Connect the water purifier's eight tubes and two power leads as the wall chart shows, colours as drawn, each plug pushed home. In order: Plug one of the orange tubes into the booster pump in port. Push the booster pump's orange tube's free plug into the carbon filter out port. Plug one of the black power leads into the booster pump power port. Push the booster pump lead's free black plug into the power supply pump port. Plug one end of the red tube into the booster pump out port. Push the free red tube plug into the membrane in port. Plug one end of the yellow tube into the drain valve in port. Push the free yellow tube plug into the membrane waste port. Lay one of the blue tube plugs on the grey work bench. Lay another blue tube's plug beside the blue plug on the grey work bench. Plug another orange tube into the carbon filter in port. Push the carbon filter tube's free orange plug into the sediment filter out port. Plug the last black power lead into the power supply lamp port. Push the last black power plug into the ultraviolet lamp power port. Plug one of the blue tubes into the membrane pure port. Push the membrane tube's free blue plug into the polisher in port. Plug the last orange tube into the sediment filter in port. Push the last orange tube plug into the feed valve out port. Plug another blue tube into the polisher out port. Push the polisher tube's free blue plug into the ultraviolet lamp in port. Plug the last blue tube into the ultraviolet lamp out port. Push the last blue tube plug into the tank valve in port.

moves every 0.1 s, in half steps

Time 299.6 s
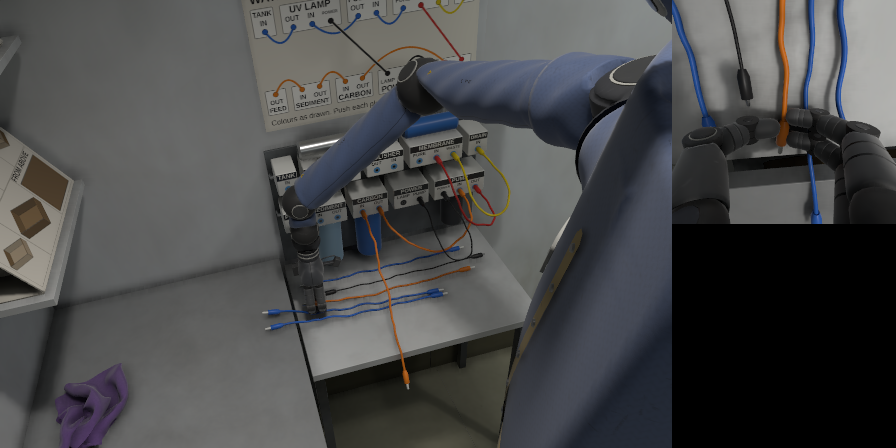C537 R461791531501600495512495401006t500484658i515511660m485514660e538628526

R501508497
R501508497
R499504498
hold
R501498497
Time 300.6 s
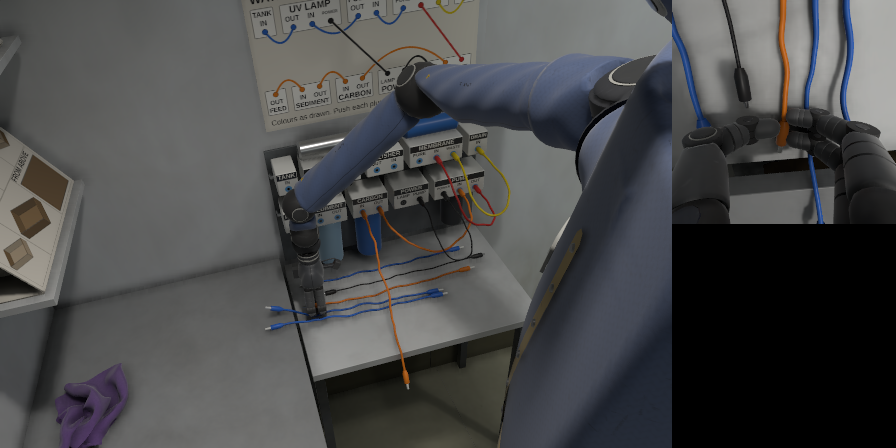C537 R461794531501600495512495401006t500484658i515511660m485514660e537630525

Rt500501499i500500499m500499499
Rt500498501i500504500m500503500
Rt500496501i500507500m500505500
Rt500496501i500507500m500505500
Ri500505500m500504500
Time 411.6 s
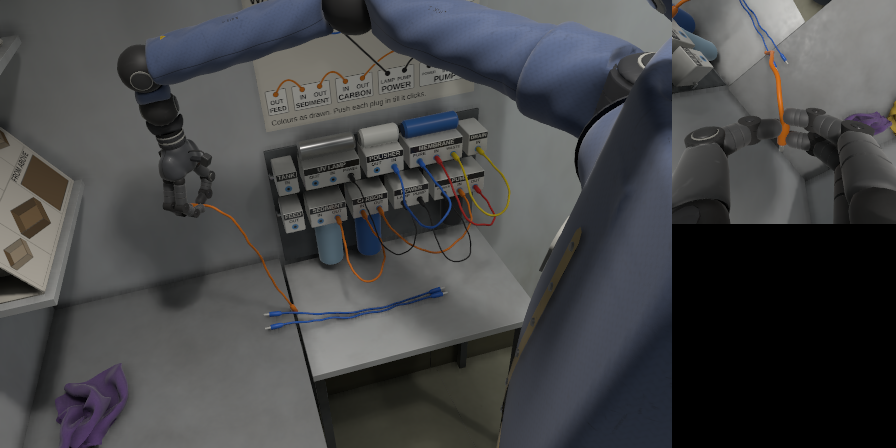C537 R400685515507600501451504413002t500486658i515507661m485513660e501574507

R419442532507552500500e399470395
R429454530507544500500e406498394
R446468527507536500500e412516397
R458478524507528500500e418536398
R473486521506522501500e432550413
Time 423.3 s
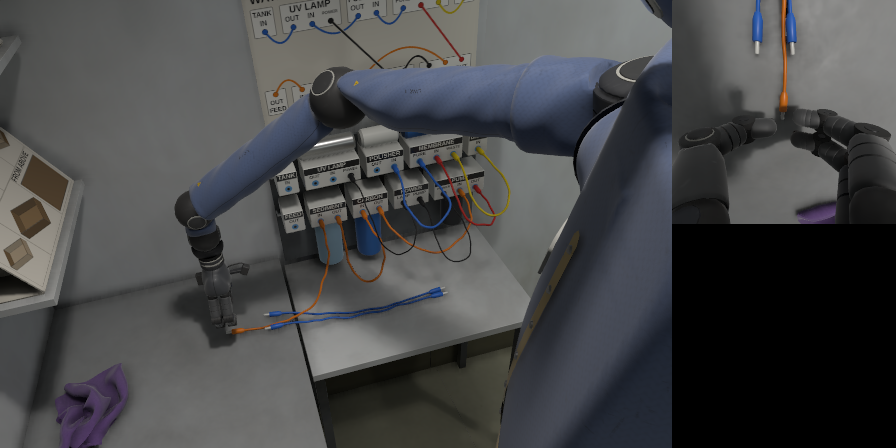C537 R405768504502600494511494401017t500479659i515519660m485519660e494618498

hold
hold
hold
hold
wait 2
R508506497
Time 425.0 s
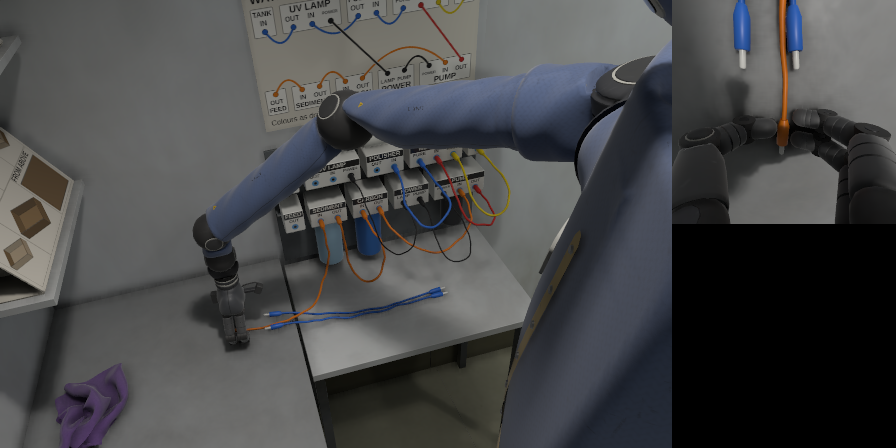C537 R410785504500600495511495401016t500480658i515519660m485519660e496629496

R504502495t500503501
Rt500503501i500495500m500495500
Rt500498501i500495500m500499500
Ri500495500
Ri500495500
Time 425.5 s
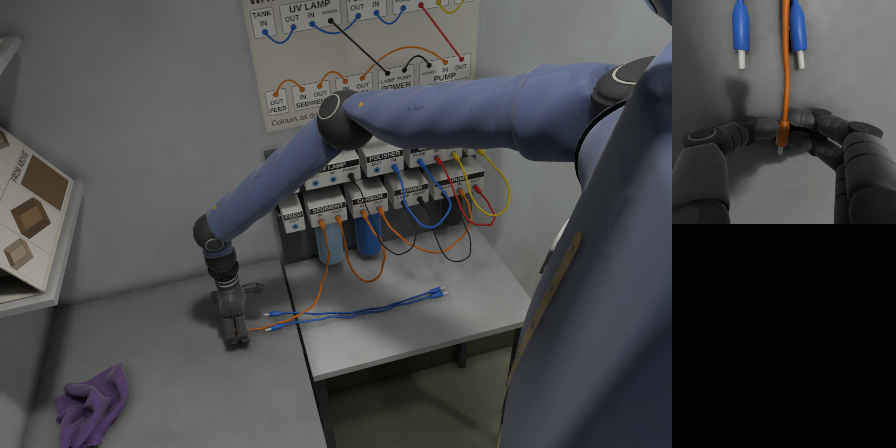C537 R410785503500600495511495401009t500482657i515513660m485515660e496629497

Ri500495500m500501500
R502502499i500495500
Ri500495500
Rt500502500i500498499m500498499
Rt500507498i500495497m500493497
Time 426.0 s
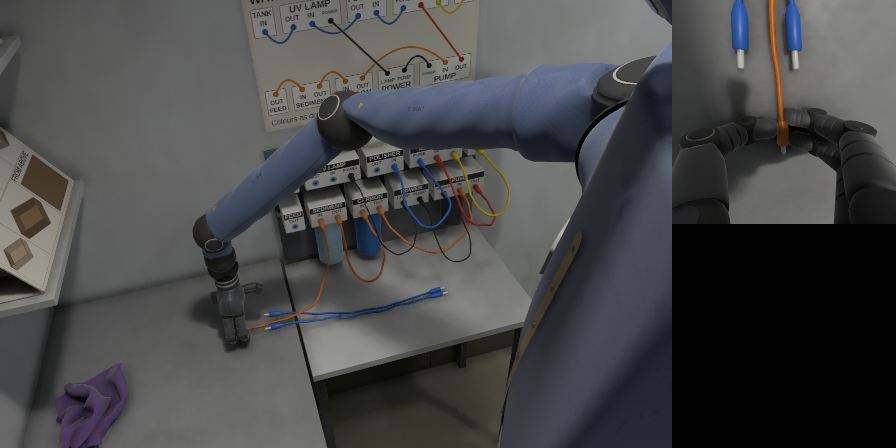C537 R410785503501600495511495401008t500482657i515509660m485516660e496629496

Rt500513494i500491494m500488494
Rt500514493i500489493m500487494
hold
Ri500489494
R505490497
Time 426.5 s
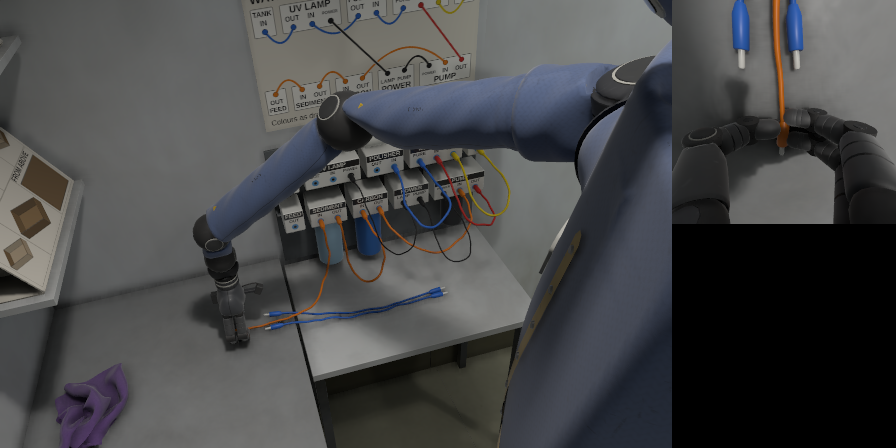C537 R410785503500600495511495401004t500485656i515509659m485514659e496629496

R508470495500502500500
R520448490504510500500t500512494i500488494m500489495
R542432476511520503500t500510495i500490495m500491496
R560420475517532504500t500509496i500491495
R574410490518542503500t500511494i500489494m500490495e562444562
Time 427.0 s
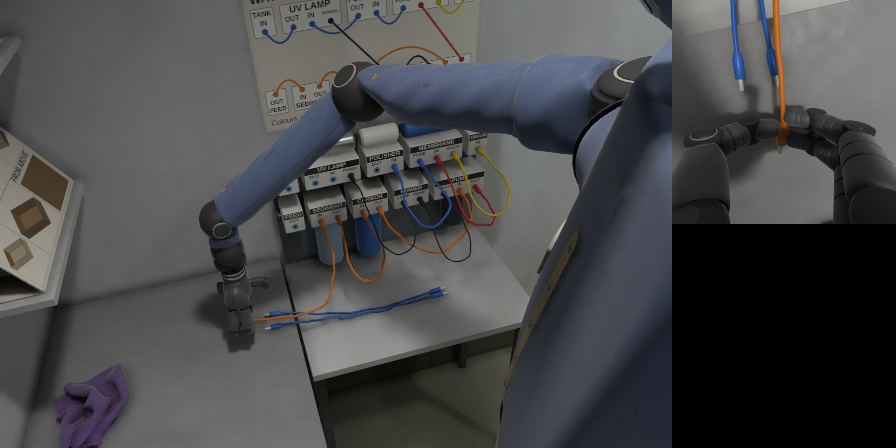C537 R419771500498600503496503400003t500485657i515508660m485513660e507618510

R571406512514552503500t500513493i500488493m500488494e561448556
R559408541505564504500i500487493e569458554
R551412563499572506500
R549416575497574507500t500514493m500488494
R555426584496574505500
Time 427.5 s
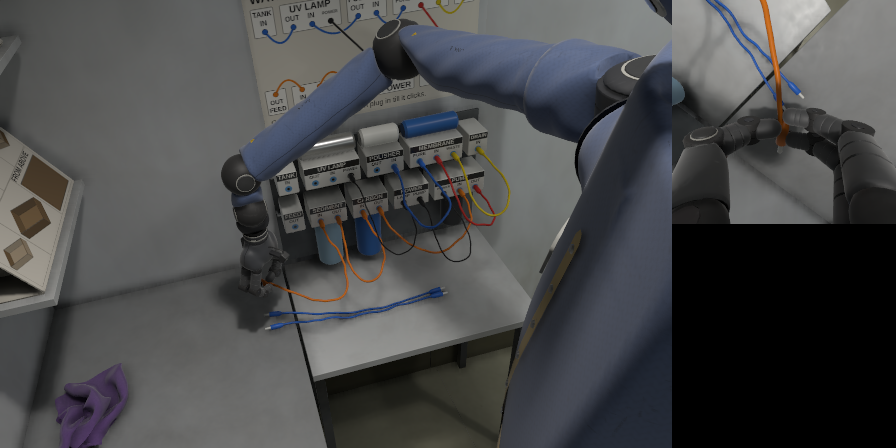C537 R435747513496599510440506420002t500485657i515508661m485512660e529606526

R560438590498572504500e577482537
R568456590498568504500e572488533
R571480583498558504500e576500528
R560500578499546503500e561514519
R538506573501532502500e531510509
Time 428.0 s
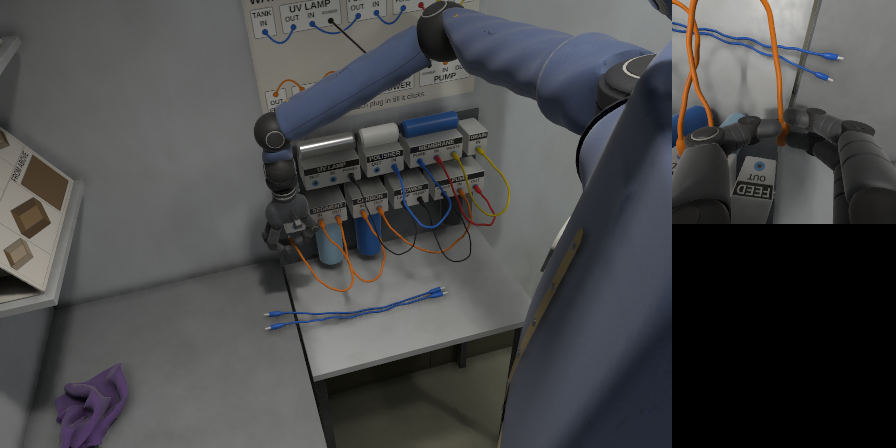C537 R452738537497600509406501467002t500486658i515508661m485513660e551603535

R520510558500518500500
R501504544
R496502528t500510495i500490494m500490496
R499498510
Rm500490495
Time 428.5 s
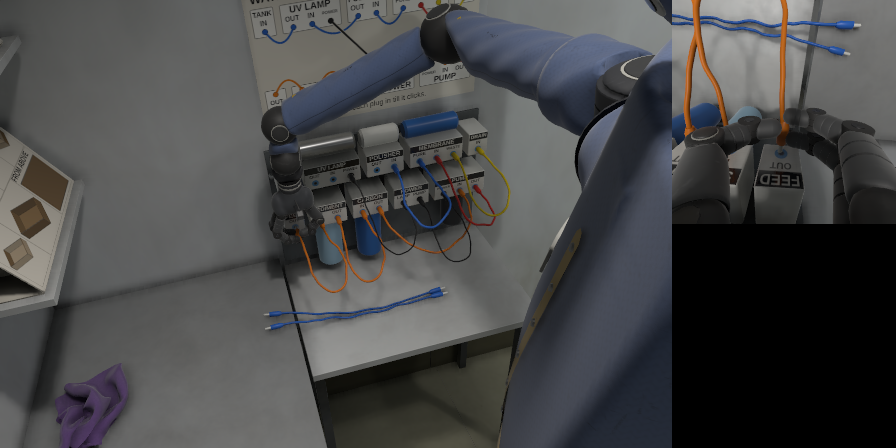C537 R454741548498600509403501475002t500486658i515508661m485513661e552604535

Ri500489494
hold
hold
hold
hold
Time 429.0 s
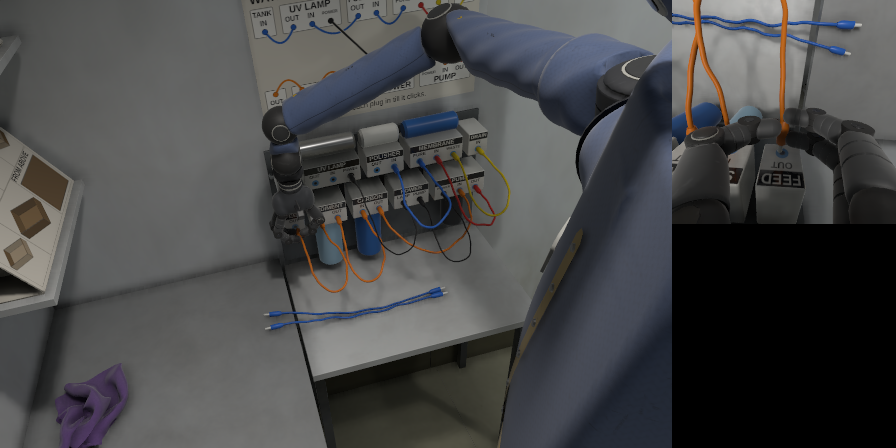C537 R454741548498600509403501474002t500485658i515508662m485512661e552604535

hold
hold
hold
hold
hold
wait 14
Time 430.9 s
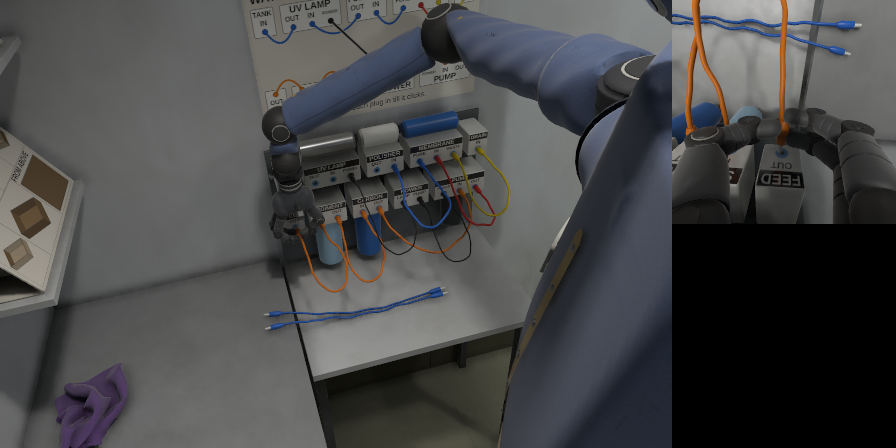C537 R454741548498600509403501474002t500485658i515508662m485512661e552604535

R498498501498500501500
R496500505496498500500
R494500506497496499500
hold
R500498500
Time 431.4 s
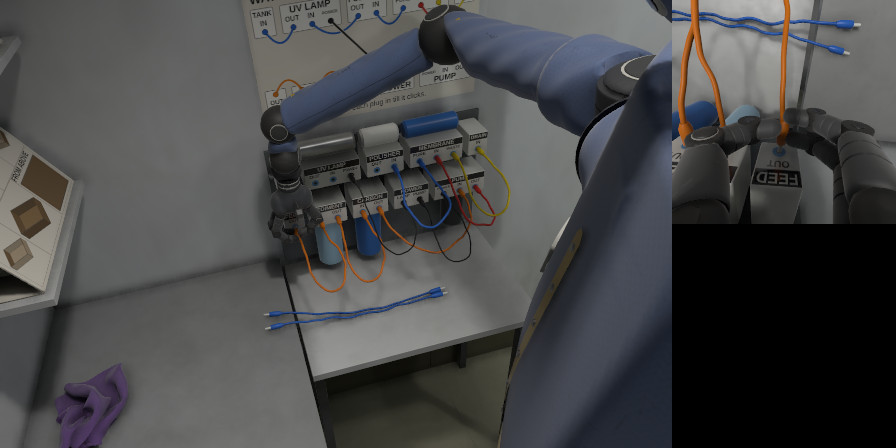C537 R453741549498600507404500473002t500485658i515508662m485512661e551605535

R502500503
R500500504
R500498504
R499496503
R498494504t500511494i500489493
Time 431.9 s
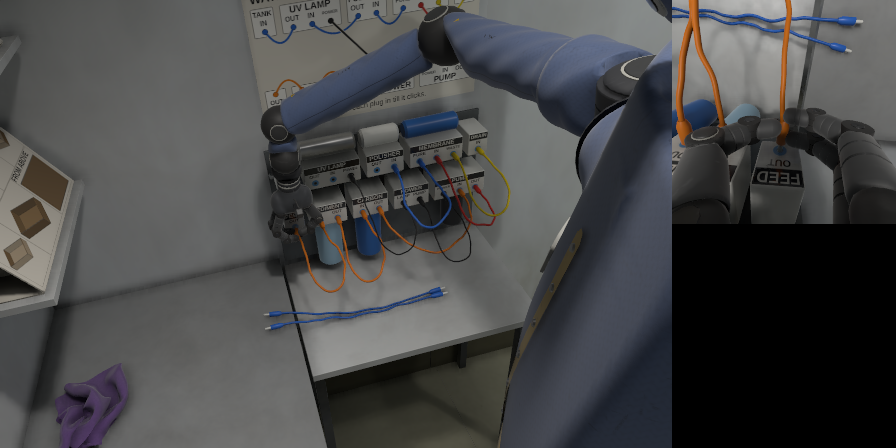C537 R452742550498600507404500473002t500485658i515508662m485512661e551605535

R499494506
R499494506t500513493i500487492m500489494
R498494508503500501500t500514491i500486491m500488493
R498494508t500515491i500485491m500487493
R497496511503500501500
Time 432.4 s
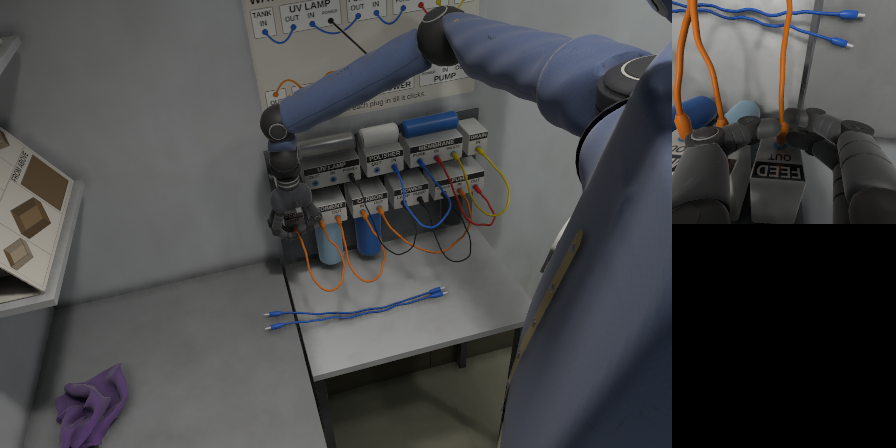C537 R452742552498600508404500473002t500485659i515508662m485512660e550605535

R497496511
R497494514
R496494517501500502500
R496496517
hold
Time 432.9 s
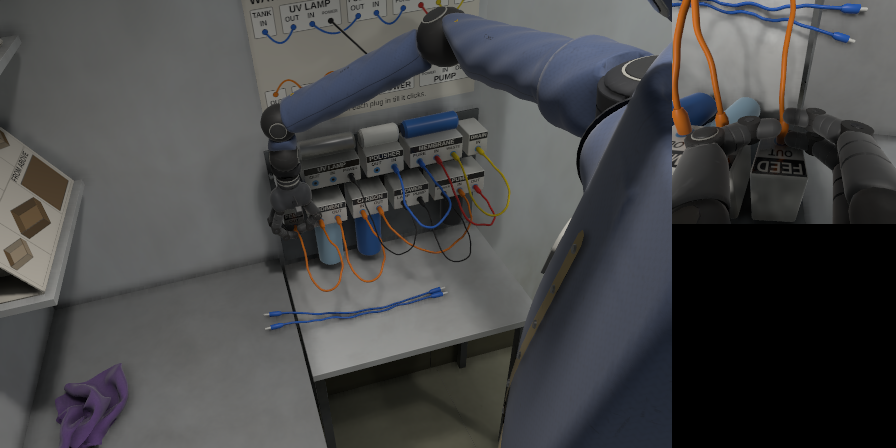C537 R452742554497600509404500473002t500485659i515508662m485512660e550606534

R501494497
hold
hold
hold
hold
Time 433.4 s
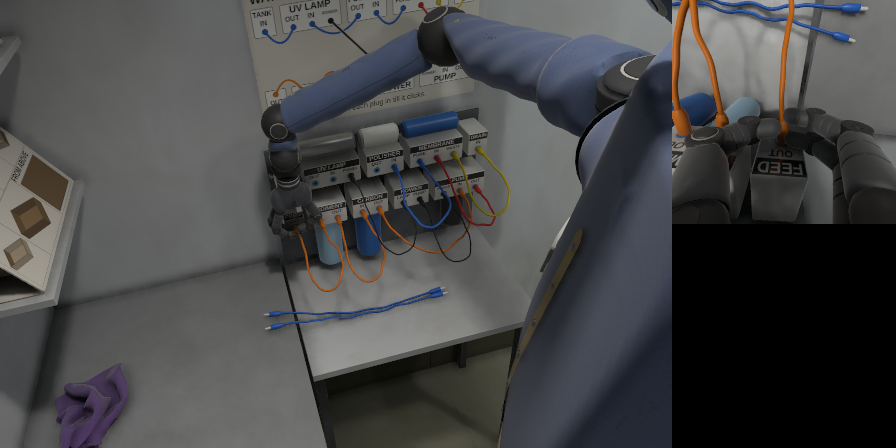C537 R452742554497600509404500473002t500485659i515508662m485512661e551606535

hold
R502496496
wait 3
Ri500487491
Rt500508494i500495494m500494495
Rt500499499i500506498m500503499
Rt500494500i500510498m500507499
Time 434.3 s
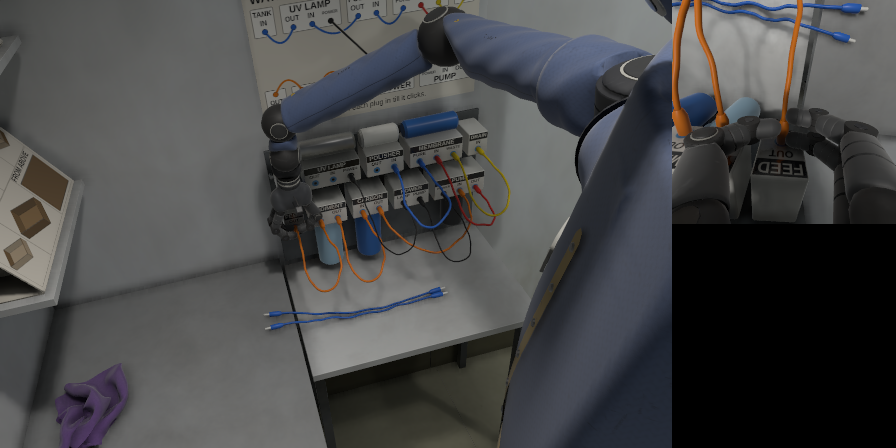C537 R452742554497600509404500473006t500484658i515513662m485514660e551606535

Rt500494501i500509498m500507500
Rt500494501i500507499m500506501
Rt500498500i500503500m500502500
hold
R501488494t500501500
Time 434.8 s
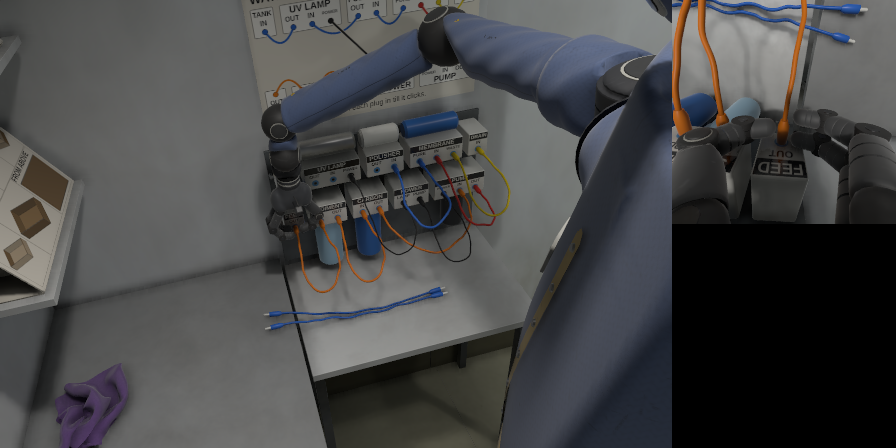C537 R452742554497600509404500473018t500479659i515520660m485519660e551606535

R502468487
R506456468502494499500
R521464435501478497500
R522476411502460496500
R508486399501442494500e492486498
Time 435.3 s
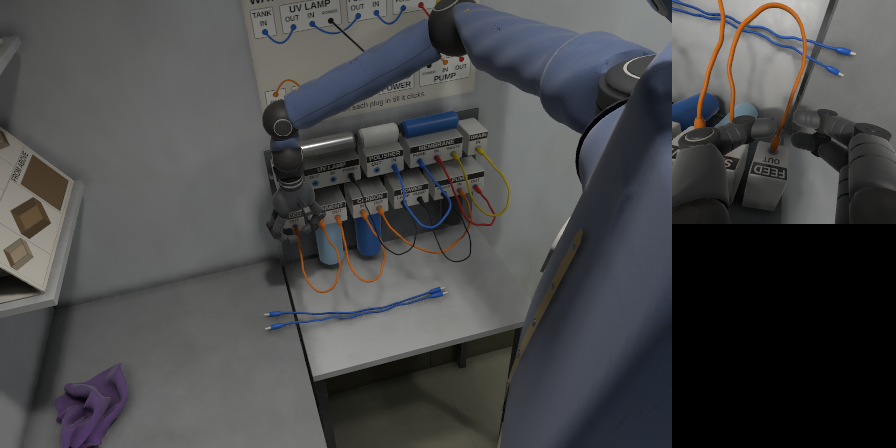C537 R455734542497599510410501457017t500480659i515520660m485519660e556601537

R479492405502430492500e455486488
R441496431502426492500e424490477
R420510451502424492500e404502468
R427530454502424492500e407508464
R447554446504426491500e417518462
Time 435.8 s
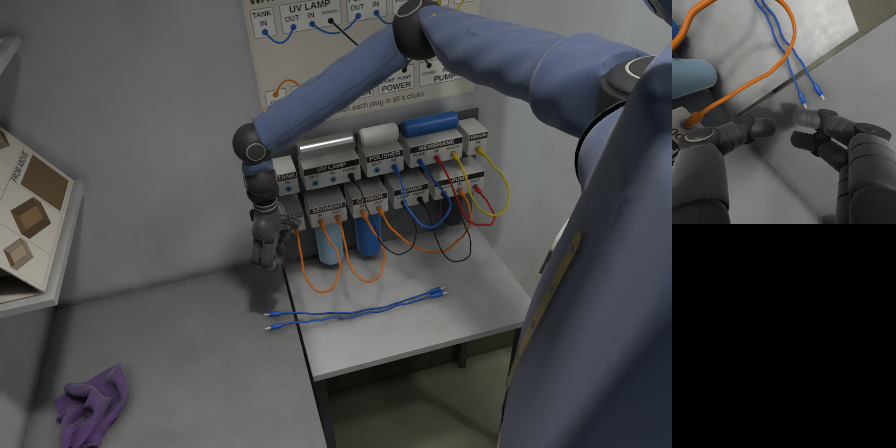C537 R439739522498599510465509407017t500480659i515520660m485519660e537599530

R464564438503426493500
R477574432503430493500
R484580432504436495500
R485574441503450498500
R490568454502468499500e458538470
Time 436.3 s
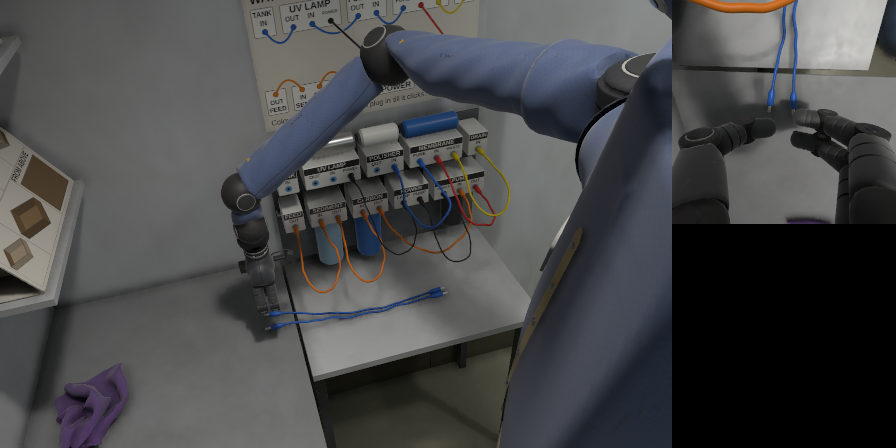C537 R433760506497599511522511403017t500480659i515520660m485519660e520607521

R492556468500482500500
R497544483500492500500
R501528494
R502512496
hold
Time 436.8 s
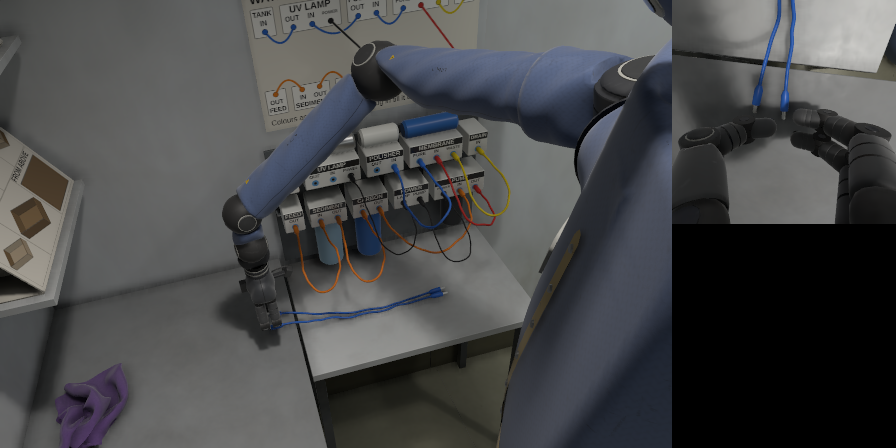C537 R431769503497599511528511405017t500480659i515520660m485519660e515613517

hold
hold
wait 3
R506504499
R515524502
R523540507
